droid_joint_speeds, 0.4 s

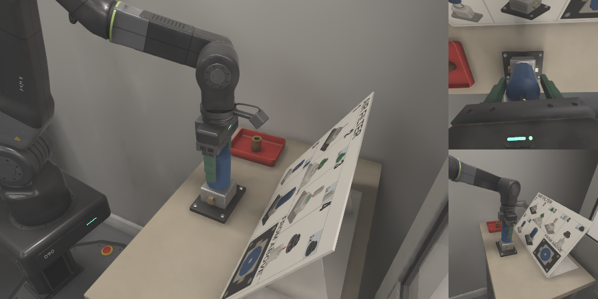R joints -33 27 81 0 72 -158, 499 207 987, 0 0 -100, 19 -98 0, 69. Torso joints 384. Camera 815 -247 1443, -44 67 -60, 83 55 0

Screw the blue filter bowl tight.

[0.00, 0.00, 0.00, 0.00, 0.00, -0.16, 0.61, 0.000]
